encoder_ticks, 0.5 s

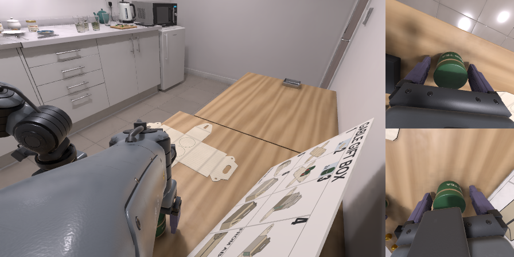R joints -6 6 -37 71 -3 -63 19, 274 -74 27, 0 0 -100, 34 -94 0, 89. L joints -10 17 -43 80 -11 -60 -25, 214 116 27, 0 0 -100, 98 17 0, 85. Torso joints 786. Base. Camera 95 -259 451, 73 40 -56, 52 -85 6
1982,2112,1629,2854,2019,1333,2270,89,1932,2246,1554,2958,1928,1363,1765,85,786,0,0,2048

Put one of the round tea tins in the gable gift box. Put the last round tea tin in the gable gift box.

1982,2112,1629,2854,2019,1333,2270,75,1932,2245,1554,2958,1928,1364,1765,75,786,0,0,2048
